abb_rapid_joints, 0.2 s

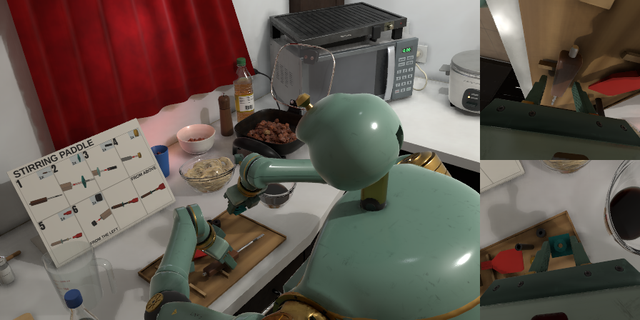R joints 55 43 -54 103 67 -105 -84, 566 -269 984, 52 -15 -84, -28 -96 0, 39. L joints 68 -1 -73 61 -129 83 -64, 498 -117 931, -5 -45 -89, 100 -9 0, 50. Torso joints 380. Base. Camera -174 564 1801, 56 -65 -51, -79 -61 -8
T_ROB_R: MoveAbsJ [55.1,42.7,-54.4,103.4,67.1,-104.9,-84.1], vmax, fine, tool0;
T_ROB_R: g_MoveTo 38.7;
T_ROB_L: MoveAbsJ [68.4,-1.1,-73.4,61.4,-128.5,83.1,-63.8], vmax, fine, tool0;
T_ROB_L: g_MoveTo 49.6;
Set_torso [379.8];
Set_base [0.0,0.0,0.0];

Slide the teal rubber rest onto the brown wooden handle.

T_ROB_R: MoveAbsJ [55.1,42.6,-54.4,103.4,67.1,-105.0,-84.1], vmax, fine, tool0;
T_ROB_R: g_MoveTo 28.7;
T_ROB_L: MoveAbsJ [68.2,-2.1,-73.6,60.0,-128.7,82.6,-63.9], vmax, fine, tool0;
Set_base [0.0,0.2,0.0];
